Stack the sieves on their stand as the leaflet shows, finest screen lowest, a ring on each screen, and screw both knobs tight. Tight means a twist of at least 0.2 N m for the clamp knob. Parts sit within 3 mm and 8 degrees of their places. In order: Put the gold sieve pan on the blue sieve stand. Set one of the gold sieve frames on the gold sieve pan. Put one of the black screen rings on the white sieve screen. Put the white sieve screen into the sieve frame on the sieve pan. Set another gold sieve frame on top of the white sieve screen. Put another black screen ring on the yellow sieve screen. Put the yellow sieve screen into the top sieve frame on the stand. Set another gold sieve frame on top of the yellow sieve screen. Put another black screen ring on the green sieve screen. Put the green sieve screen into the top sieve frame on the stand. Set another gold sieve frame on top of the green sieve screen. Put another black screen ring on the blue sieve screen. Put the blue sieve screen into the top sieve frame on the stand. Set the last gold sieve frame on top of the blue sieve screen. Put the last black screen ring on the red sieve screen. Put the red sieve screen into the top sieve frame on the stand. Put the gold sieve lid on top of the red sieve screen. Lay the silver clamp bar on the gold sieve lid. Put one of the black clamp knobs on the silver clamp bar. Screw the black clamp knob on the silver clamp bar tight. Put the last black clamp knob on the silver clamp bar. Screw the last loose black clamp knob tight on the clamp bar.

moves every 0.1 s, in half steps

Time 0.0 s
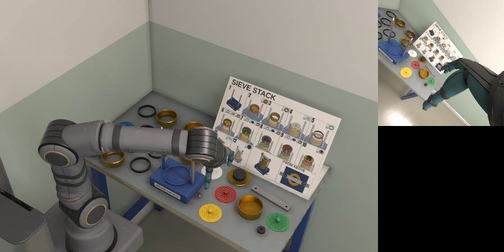C541 R519709447500600500554500584081t513490603i518589604m503589605e431673434

R502500501
B504503499
B515511496
B528520493
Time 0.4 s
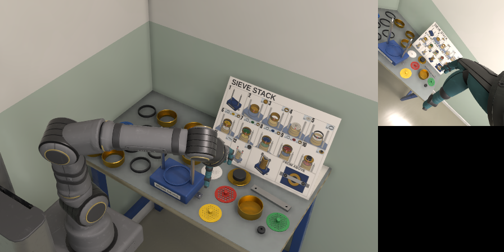C541 R519709450500600501554499584081t513490603i518589604m503589605e431673437

B536527491
B536527490
B529522492
B517512496
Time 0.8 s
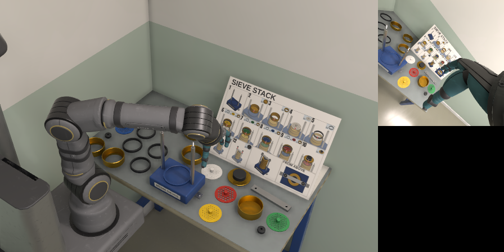C541 R518709466500600500556500583081t513490603i518589604m503589605e430673454

hold
hold
hold
hold
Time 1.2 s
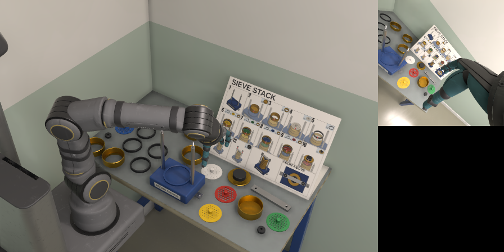C541 R518709466500600500556500583081t513490603i518589604m503589605e430673456

hold
R502506501e500506500
R502520501e500520500
R502540501e500538500
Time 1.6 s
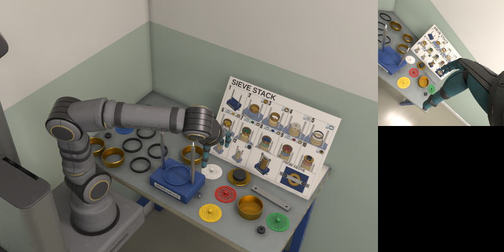C541 R518711466500600500556500583081t513490603i518589604m503589605e430673456

R502558501e498552499
R502568501e498558499
R502568501e498560499
R502564501e498560499
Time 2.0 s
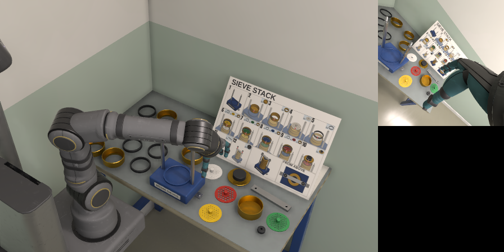C541 R518721466500600500556500583081t513490603i518589604m503589605e430681456

R501552503e500560500
R501534503e502548501
hold
hold
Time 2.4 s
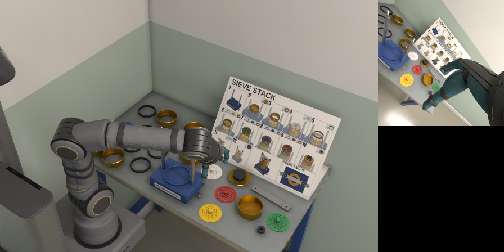C541 R518726466500600500556500583081t513490603i518589604m503589605e430689456

hold
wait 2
Rt500498500i500503499m500501500
Rt500492496i500510495m500506497
Rt498486492i500517490m500513492
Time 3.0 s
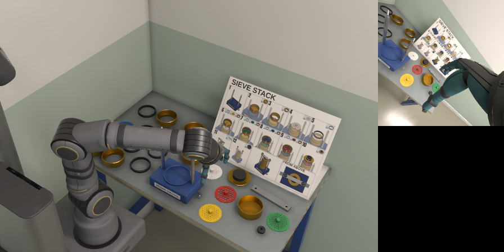C541 R518726466500600500556500583081t512485601i518594602m503593604e430690456

Rt500483488i500517488m500517488
Rt499486489i500514489m500512491
Ri500510491m500510492
Ri500504496
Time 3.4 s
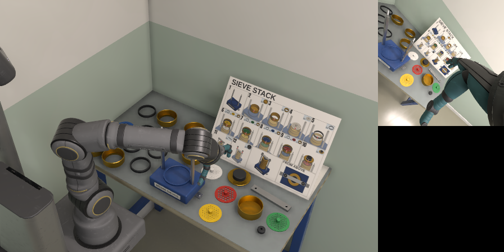C541 R518726466500600500556500583081t511470590i518610590m503608592e430690456

Rt501499498
Ri500499500 E500499
E499486
E498460
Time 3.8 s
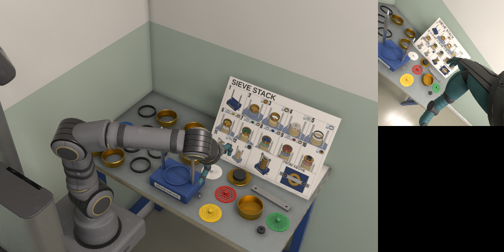C541 R518726466500600500556500583081t512469589i518610590m503611591e430690456

E497433
E497418
E497426
E498451
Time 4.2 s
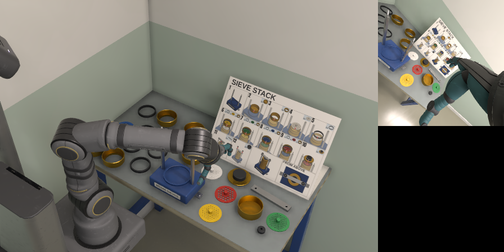C541 R518726466500600500556500583081t513469588i518610590m503611591e430690456

hold
hold
hold
hold
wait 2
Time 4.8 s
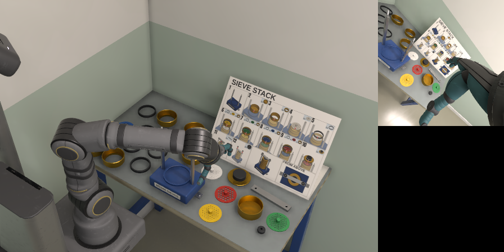C541 R518726466500600500556500583081t513469588i518610590m503611591e430690456

R519506514t500503504i500496503m500496503
R540514530t500509508i500490508m500490508
R560544547t500511509i500488509m500488509
R574576555t500509507i500489508m500489508
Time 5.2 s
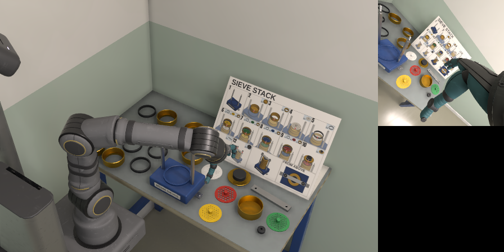C541 R524729470500600500556500583081t512478596i518600598m503601598e434689459

R576602559t500506504i500494504m500495503
R577618557i500497502m500497502
R576626556t500500501i500496502m500498501
R575630554t500505501i500490503m500493502
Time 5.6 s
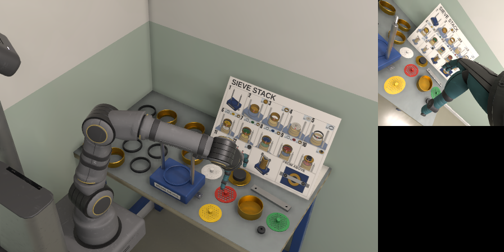C541 R535747479499600500556500583081t513482600i518594601m503596601e446691471

R572632554t500497499i500500499m500499501
R570634550t500503501i500501500
R565638547t500498499i500506498
R561638545t500501500
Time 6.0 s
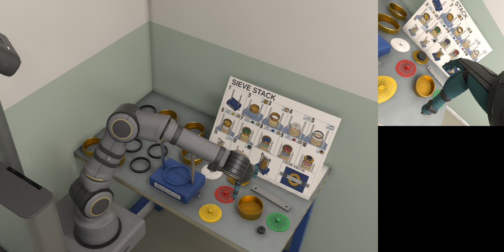C541 R546767487499600500556500583081t512483600i518595601m503595602e459697481

R551628539
R539614531
R527588521
R518564513
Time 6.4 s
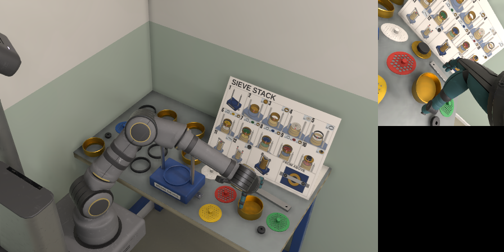C541 R552783491500600500556500583081t513483600i518596600m503596602e470705485

R509540508
R505522503
hold
hold
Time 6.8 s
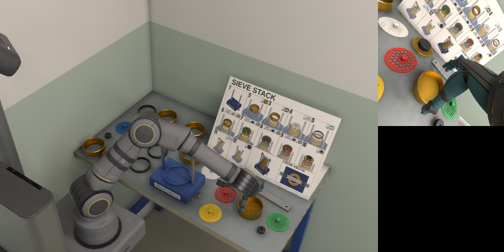C541 R553787492500600500556500583081t513483600i518596600m503596602e472707486

hold
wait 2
R502512501
R504526500
R506538499e516520508
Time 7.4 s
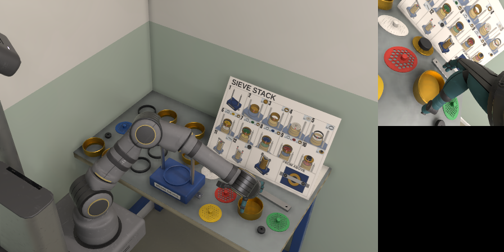C541 R553789492500600500556500583081t513483600i518596600m503596602e473707486

R504542498
R501538498
R500528500
hold
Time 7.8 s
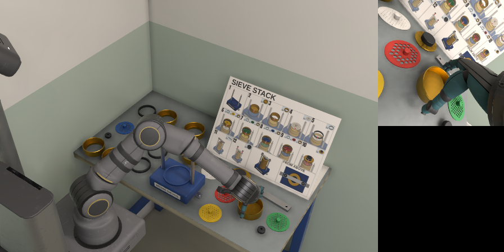C541 R553795492500600500556500583081t513483600i518596600m503596602e475710487

R500508500
hold
Rt500502502i500497502m500497502
Rt500508504i500492504m500491503
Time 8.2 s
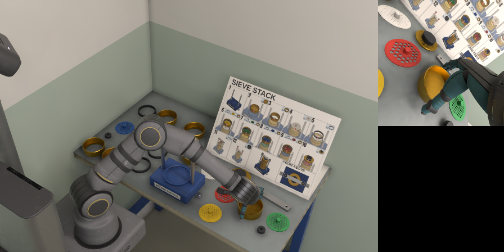C541 R553796492500600500556500583081t512484601i518595601m503594603e475710487

Rt500512505i500488505m500488503
Rt500514503i500487503m500488501
Rt500509501m500494500
Rt500502500i500496501m500499500
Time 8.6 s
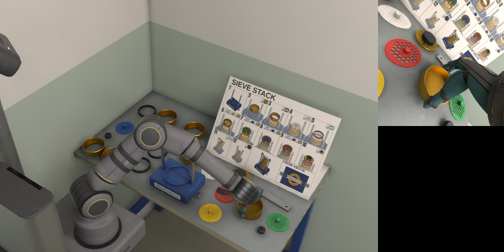C541 R553796492500600500556500583080t512492603i518584604m503584605e475710487

Rt500509503i500492503m500496501
Rt501518504i499487503m500493501
Rt501523504i499484503m500492501
Ri499484502m500493500
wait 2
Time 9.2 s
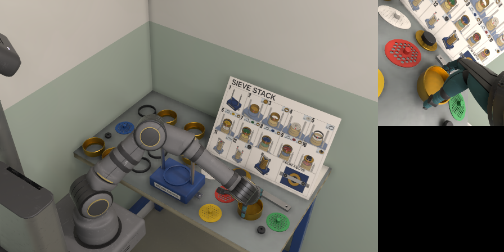C541 R553795492500600500556500583080t512491604i518584605m503584605e475710487

R500500500
R500496500
R500492500
R500486500
R502476501
R499464502
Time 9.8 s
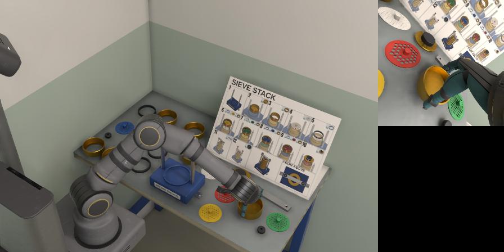C541 R553794492500600500556500583080t512491604i518584605m503584605e475710486

R490448513
R475432525
R454418547500496500500
R435410563
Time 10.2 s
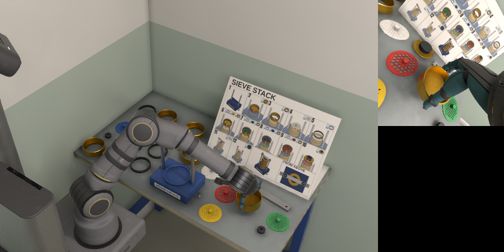C541 R550785495500600500556500583080t512491604i518584605m503584605e469705486

R419412577500494500500
R410416585499492502500
R404424591499492502500
R400430593499492502500
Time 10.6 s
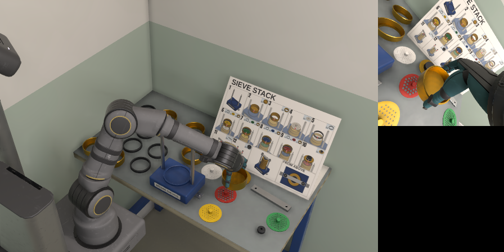C541 R538772507500600500553500585080t512491604i518584605m503584605e454695484

R395436593502492501500
R393440594502492501500
R387448588502492501500
R379456581500492500500
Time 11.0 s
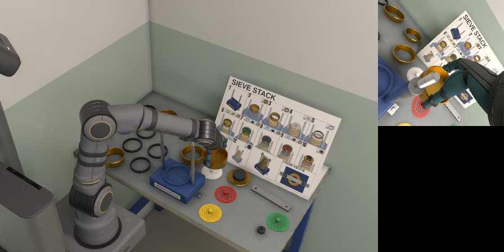C541 R521763521500600500550500587080t512491604i518584605m503584605e441690473

R372476559500490500500
R367500536500488500500
R381538502502484501500
R404572473502480501500e484508424
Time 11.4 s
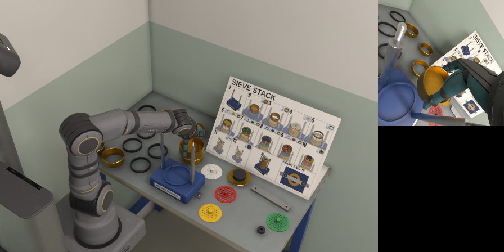C541 R502762527501600500545500589080t512491604i518584605m503584605e433689458

R433592461499480502500
R457594459499482502500
R474578470499486502500
R485558479499490502500
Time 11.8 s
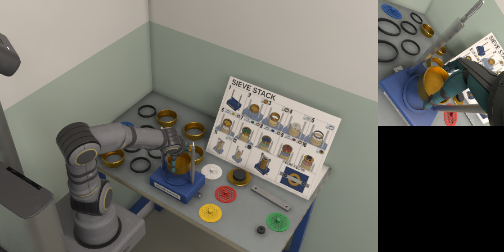C541 R493775522500600500536500593080t512491604i518584605m503584605e434690452

R493536489
R496522495
hold
hold
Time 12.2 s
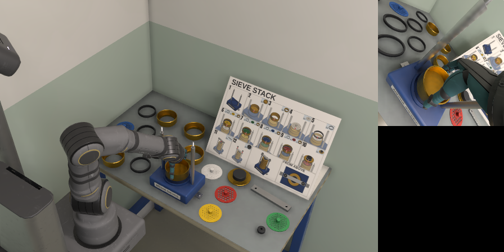C541 R492780520500600500534500594080t512491604i518584605m503584605e436690453

hold
Rt500523503i499486502m501493500
hold
hold
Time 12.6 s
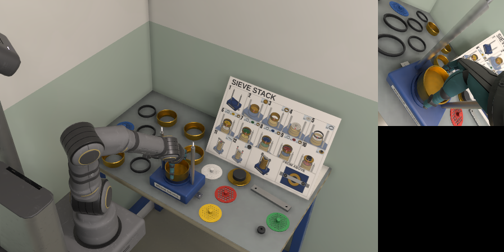C541 R492780520500600500534500594080t512492604i518584605m503584605e436690453

hold
hold
hold
R503498502
hold
hold
R502500501
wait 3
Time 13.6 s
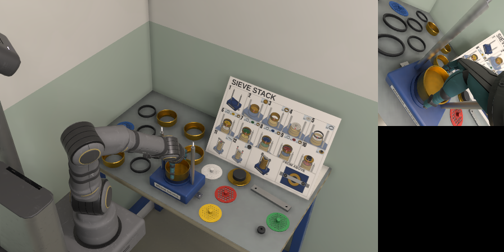C541 R492780520500600500534500594080t512492604i518584605m503584605e436690453

R501502498
R501506498
R501510498
R501512498
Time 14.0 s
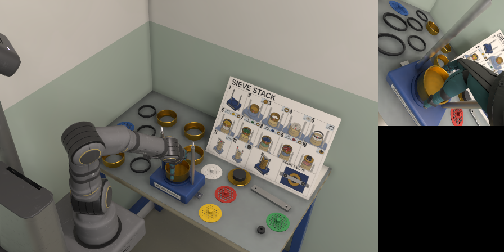C541 R492781520500600500534500594080t512492604i518584605m503584605e436690453

R500514500
R500516500
R502516501
R502512501
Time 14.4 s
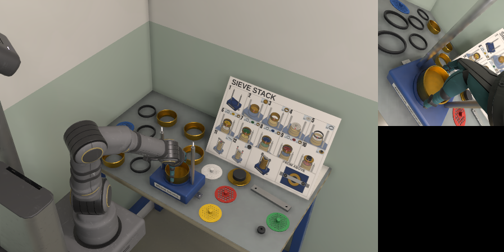C541 R492784520500600500534500594080t512492604i518584605m503584605e438690454

R502508501
hold
hold
hold
Rt499521503i499487502
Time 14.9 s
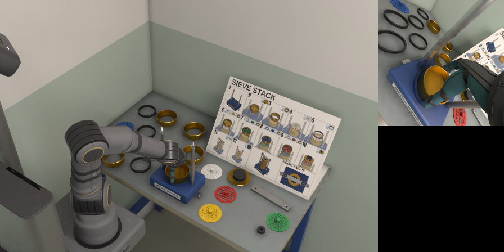C541 R492784520500600500534500594080t512492604i518585605m503584605e438690454

Rt500510502i500494501m501496500
Rt501500500i500500501m500501500
Rt500499500i500501500
Rt500499500i500501500m500502500
Rt500499500i500499500m500502500
Rt500499500i500501500m500504500
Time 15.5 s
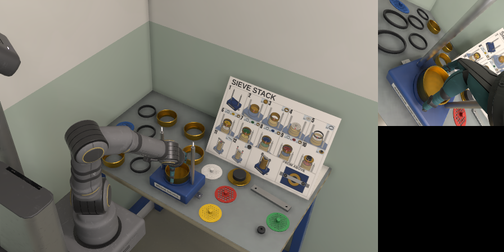C541 R492784520500600500534500594081t512488603i518588604m503587605e438690454

Rt500496498i500506497m500507498
Ri500507496
Rt501498498i500506496
Rt501501500i500505496
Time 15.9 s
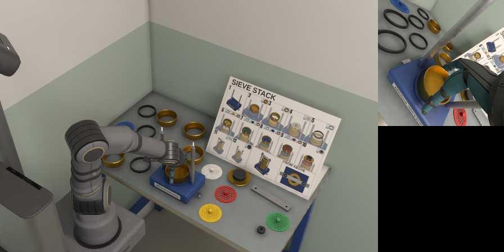C541 R492784520500600500534500594081t513484600i518592603m503593603e438690455

Ri500503497
Ri500500499
Ri500499501
hold
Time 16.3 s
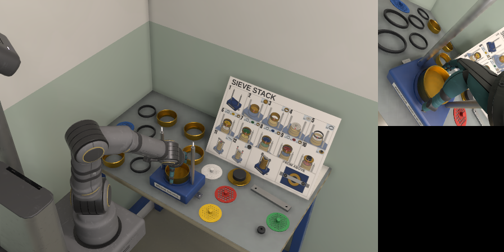C541 R492784520500600500534500594081t513486601i518594602m503593603e438690455

R502490501
R502474501t500499500m500501500
R505452508500506500500t500497498i500502498m500503498
R509432515500516500500
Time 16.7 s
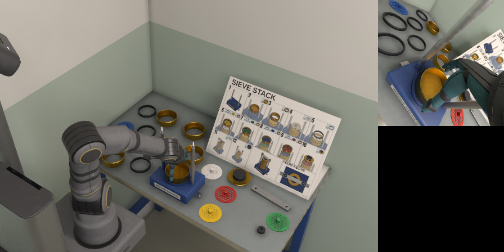C541 R492780521500600500535500594081t513484600i518594601m503595602e437690453

R521416534500536500500t500498499
R535406554500560500500
R545416572500580500500
R546440585500592500500
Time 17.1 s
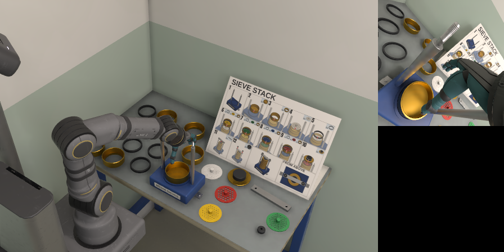C541 R497767528500600499561501579081t513483600i518595600m503596601e430689457

R545472591501596498500
R539506592503596499500
R536536590504596498500
R530566589504596498500
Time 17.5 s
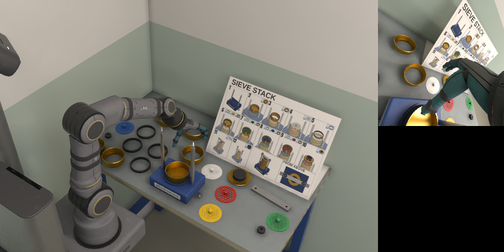C541 R503768541498600498592502540081t513483600i518595600m503596601e434689471

R526588584503592495500
R517598572503580495500
R510592556501562494500
R506576536500542496500
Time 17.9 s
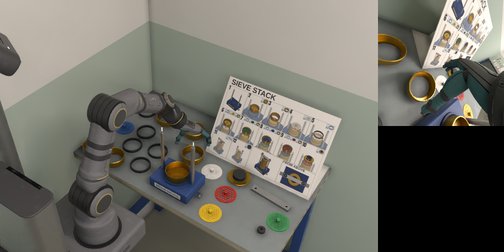C541 R506781552499600500600501500081t513483600i518595600m503596601e446694488

R502554520501526498500
R501534510
R501518503
hold
